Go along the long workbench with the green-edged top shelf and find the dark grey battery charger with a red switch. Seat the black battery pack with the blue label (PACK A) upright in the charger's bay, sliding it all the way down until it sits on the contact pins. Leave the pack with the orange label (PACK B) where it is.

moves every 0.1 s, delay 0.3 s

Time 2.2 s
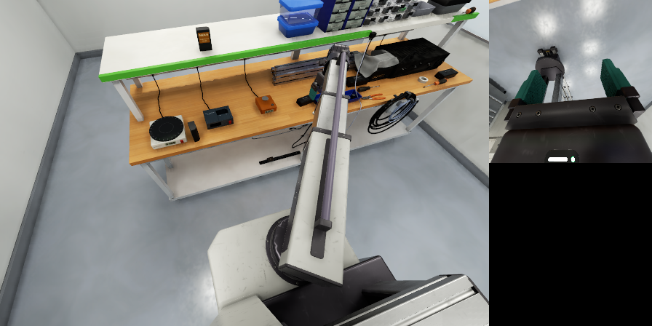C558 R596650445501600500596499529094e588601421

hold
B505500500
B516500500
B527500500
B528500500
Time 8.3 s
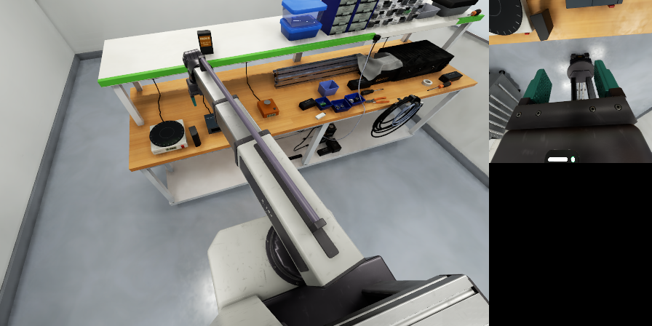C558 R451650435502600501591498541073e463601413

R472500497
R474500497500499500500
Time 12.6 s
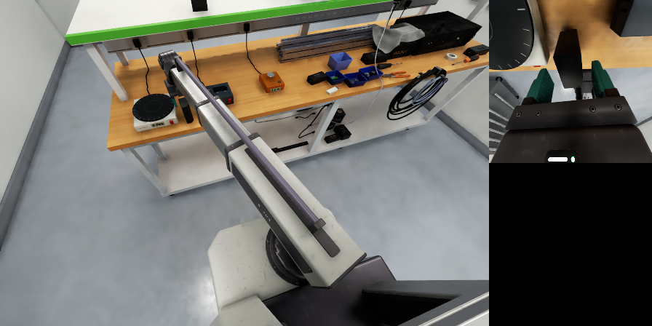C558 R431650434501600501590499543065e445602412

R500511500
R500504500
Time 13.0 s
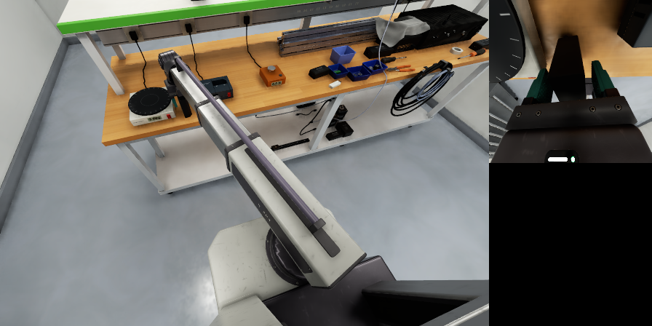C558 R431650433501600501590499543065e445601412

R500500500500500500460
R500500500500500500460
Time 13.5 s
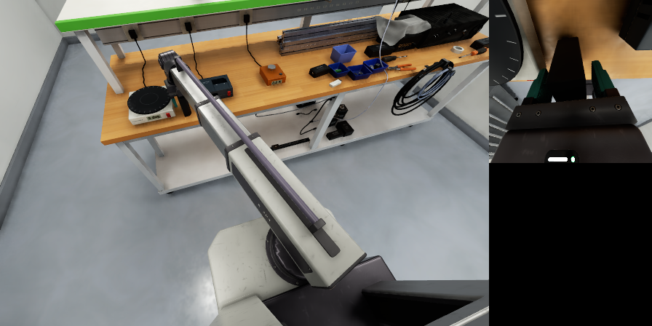C558 R431650434501600501590499543065e445601412

R500500500500500500460
R500500500500500500461
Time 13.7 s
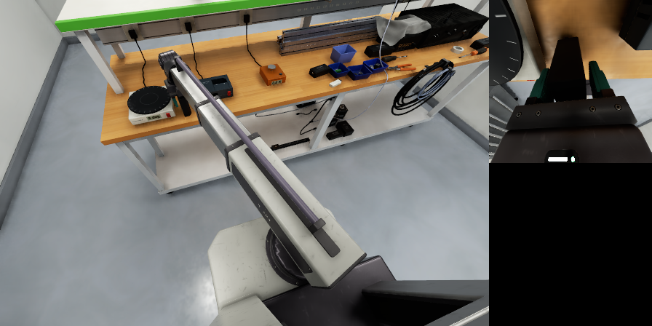C558 R431650434501600501590499543049e445601412

hold
hold
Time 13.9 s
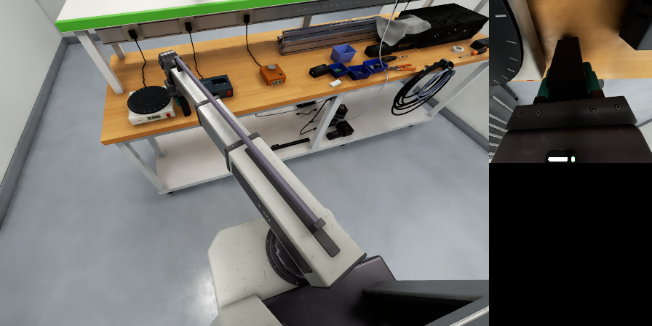C558 R431650434501600501590499543038e445601412

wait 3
R500499500
R500494500e499494501
R500485500e499485501
R500475500e499478501
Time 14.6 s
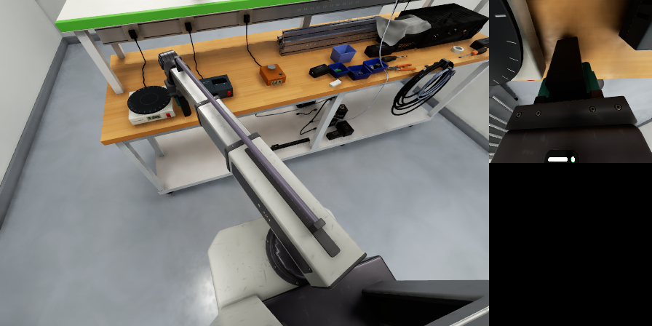C558 R431650434501600501590499543038e445601412

R500468500e499474501
R500466500e499474501
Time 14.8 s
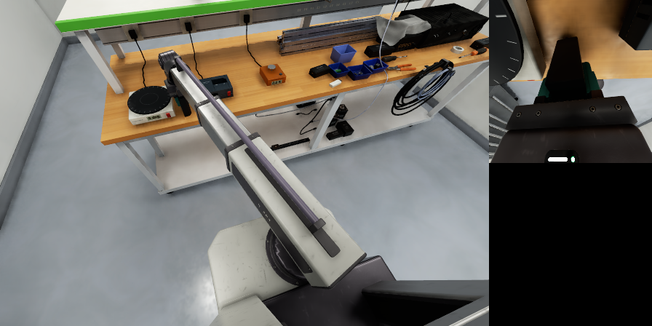C558 R431650433501600501590499543038e445600412

R500467500e500475500
R500470500e500475500
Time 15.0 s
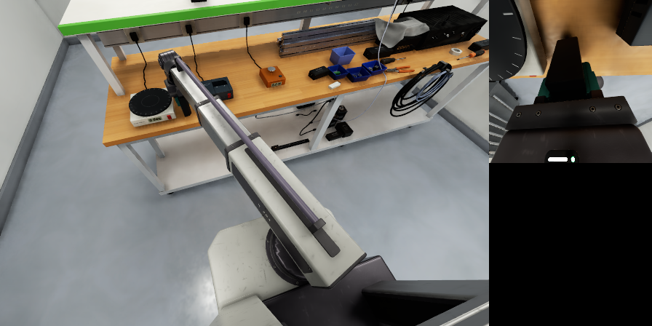C558 R431650434501600501590499543038e445601412

R500477499e500479500
hold
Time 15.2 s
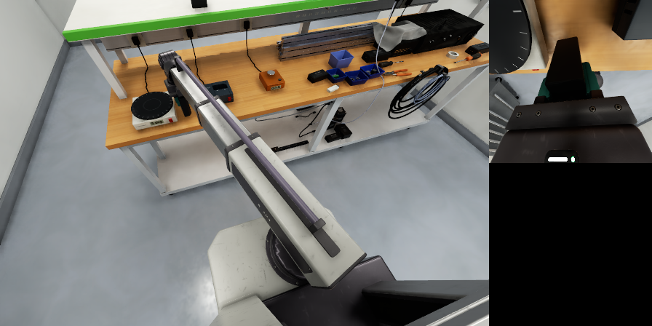C558 R431650434501600501590499543038e445600412

hold
hold
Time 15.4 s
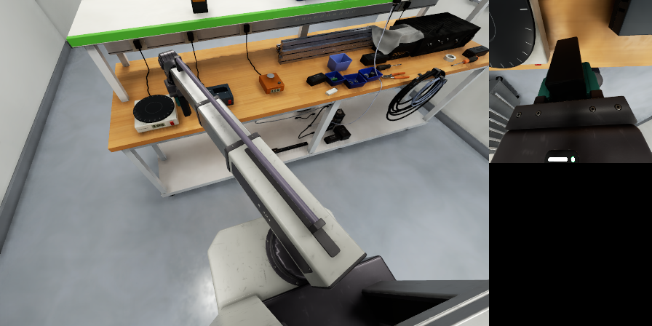C558 R431650434501600501590499543038e445600412

hold
hold
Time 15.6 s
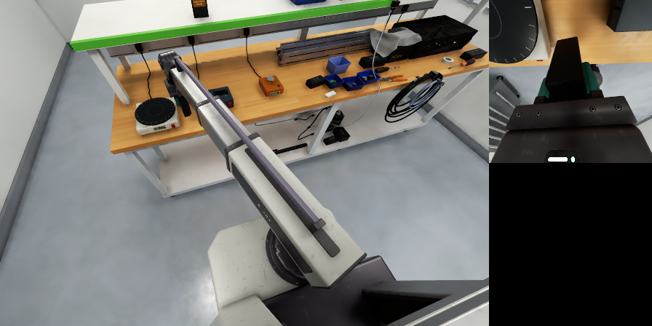C558 R431650433501600501590499543038e445601412

R501500501
R501500502500499500500
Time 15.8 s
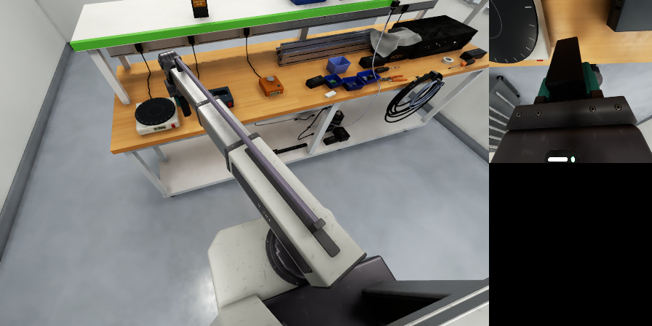C558 R431650433501600501590499543038e445601412

R503500503500497500500
R505500504500495500500
R507500506500493500500
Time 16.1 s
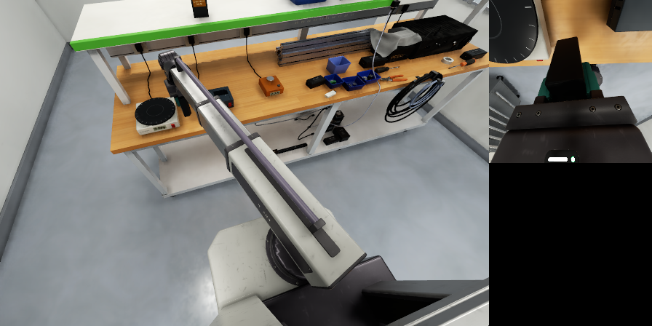C558 R431650434501600501590499544038e445601413

R508500508500492500500
R508500510500491500500
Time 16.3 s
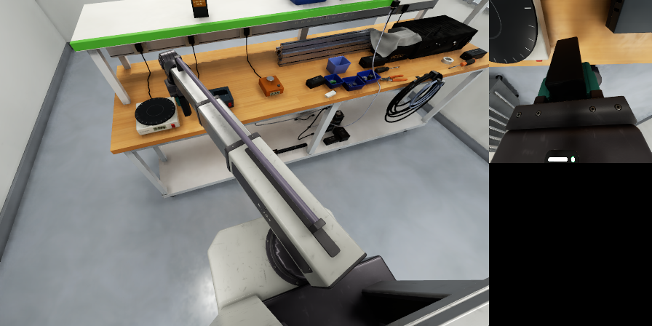C558 R432650434501600501589499546038e446601413

R509500511500490500500
R511500512500489500500
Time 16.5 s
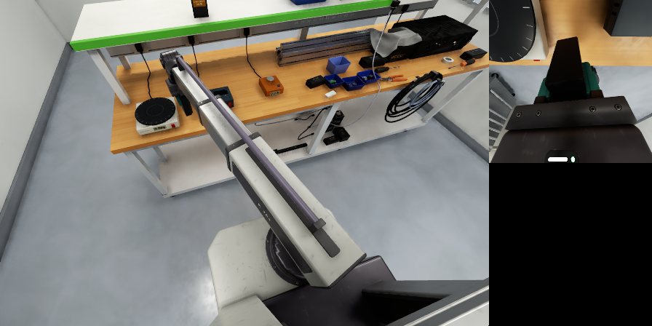C558 R433650435501600501587499550038e447601415

R513500512500487500500
R514500513500486500500
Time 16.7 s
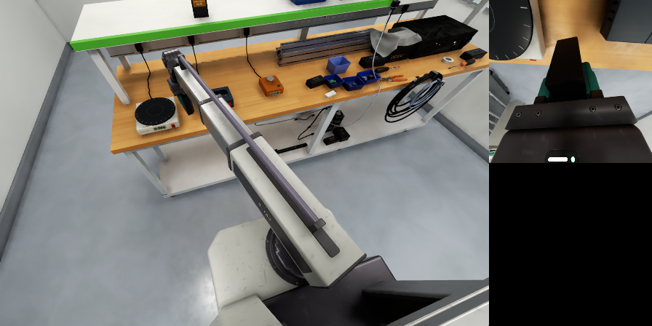C558 R435650437501600501583499555038e448601417

R515500514500486500500
R515500516500485500500
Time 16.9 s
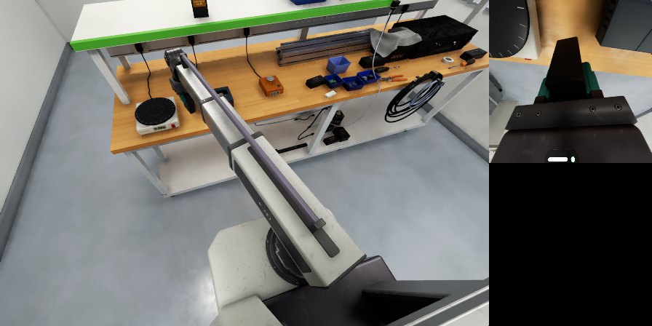C558 R437650440501600501579499562038e450601419

R515500517500484499500
R516500518500483499500
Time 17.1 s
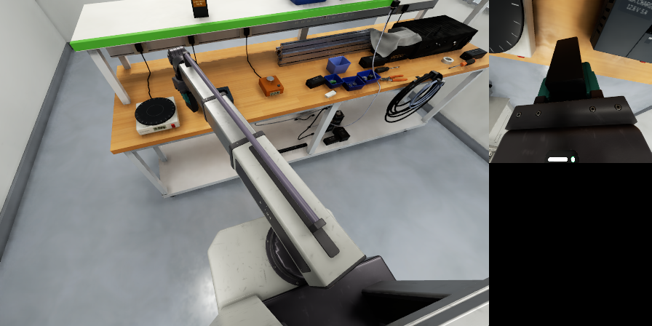C558 R440650442500600501572499569038e453601421

R516500517500483500500
R515500517501483500500
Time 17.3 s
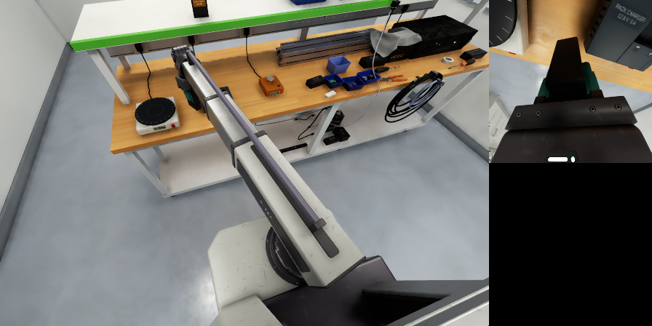C558 R442650445500600501565499576038e455601424

R516500518501483500500
R516500518500483500500
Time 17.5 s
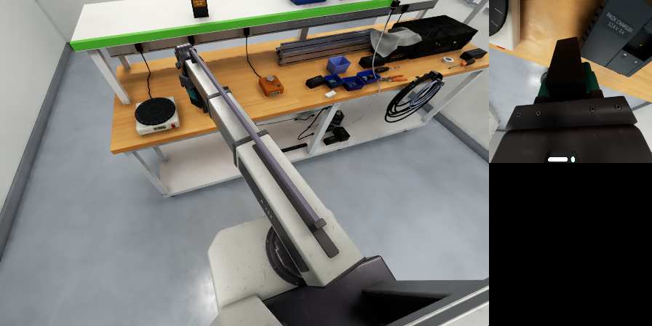C558 R445650449501600500556499583038e457601427

R516500518500483500500
R517500517500483500500
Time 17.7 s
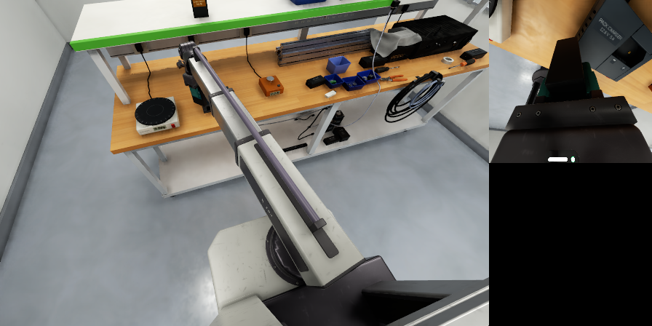C558 R448650452501600501546499589038e460601430

R517500517500483500500
R517500517500483500500
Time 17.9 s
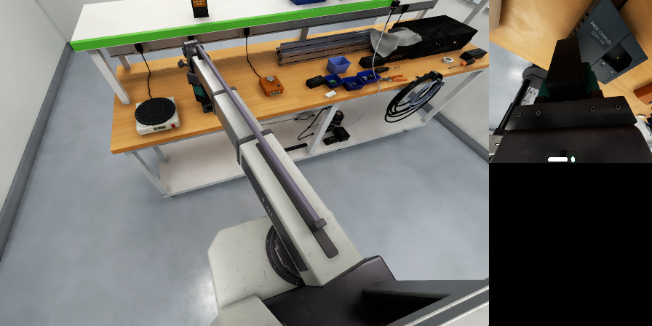C558 R452650455501600501535499594038e463601434

R516500518500483500500
R515500517500484500500
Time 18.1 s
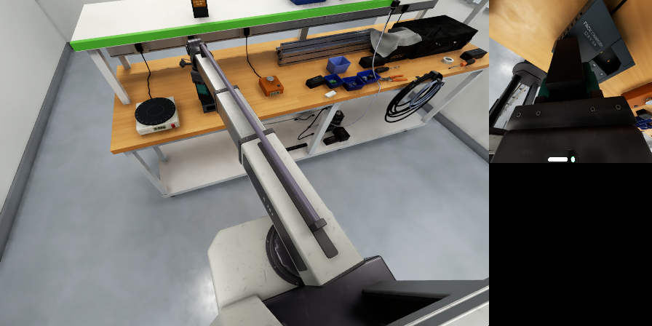C558 R455650459500600501524499597038e465601437

R514500515500485500500
R514500514501486500500
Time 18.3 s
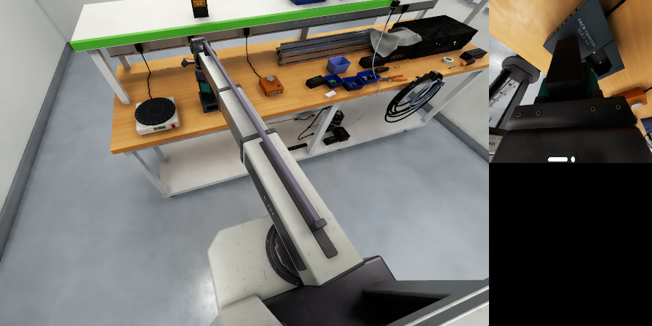C558 R458650462500600501513499599038e468601440

R513500513501487500500
R511500512500488500500
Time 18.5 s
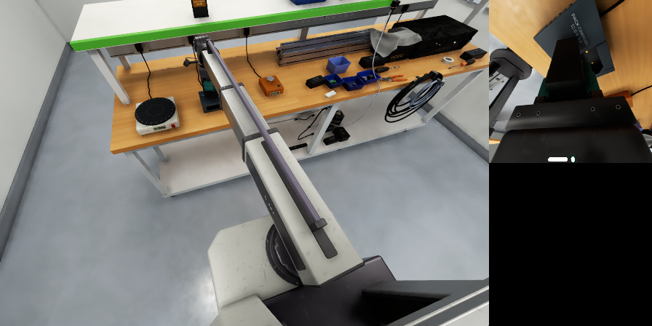C558 R461650465500600501502499600038e471601443

R510500511500489500500
R509500510500490500500
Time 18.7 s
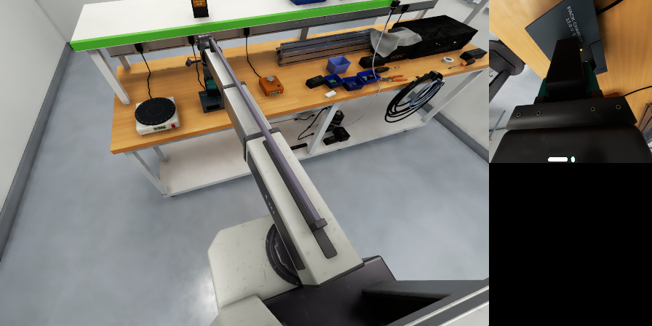C558 R464650468500600501493499600038e473601445

R509500510500491500500
R508500508500492500500
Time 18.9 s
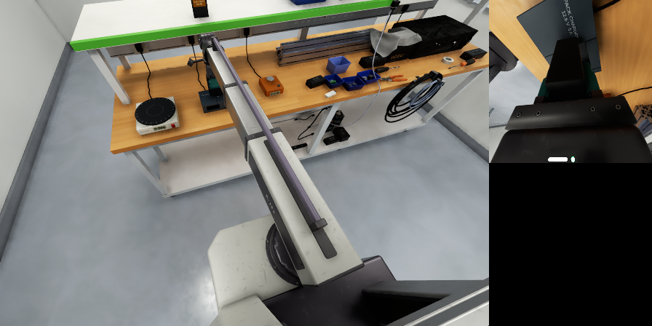C558 R466650470500600501485499599038e475601447

R506500506500494500500
R504500503500496500500
